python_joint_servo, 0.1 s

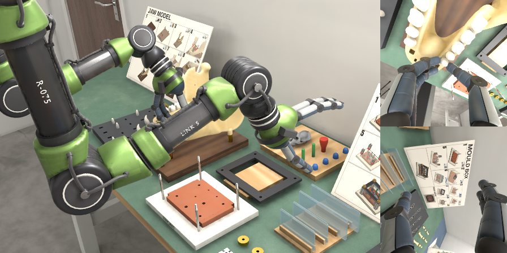R joints 12 -2 115 -3 -91 -5, 586 -335 261, 86 -18 -48, 49 -1 87, 126, tips 0 -75 146, 12 74 147, -12 74 147. L joints -5 2 101 33 -80 124, 505 124 150, 0 0 -100, 47 -88 0, 12, tips 0 13 145, 12 -14 145, -12 -18 146. Torso joints 827. Base. Camera -93 -938 809, 45 74 -49, 82 -57 -10
right.servo_j([0.211, -0.033, 2.002, -0.056, -1.595, -0.080])
right.gripper.move(0.126)
right.move_thumb(0.000, -0.075, 0.146)
right.move_index(0.012, 0.074, 0.147)
right.move_middle(-0.012, 0.074, 0.147)
left.servo_j([-0.084, 0.032, 1.759, 0.583, -1.399, 2.159])
left.gripper.move(0.012)
left.move_thumb(0.000, 0.013, 0.145)
left.move_index(0.012, -0.014, 0.145)
left.move_middle(-0.012, -0.018, 0.146)
torso.move(0.827)
base.move(0.000, 0.000, 0.000)

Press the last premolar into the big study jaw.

right.servo_j([0.212, -0.035, 2.004, -0.056, -1.595, -0.080])
left.servo_j([-0.085, 0.031, 1.765, 0.582, -1.403, 2.162])
left.gripper.move(0.016)
left.move_thumb(0.000, 0.014, 0.145)
left.move_index(0.012, -0.017, 0.145)
left.move_middle(-0.012, -0.020, 0.146)
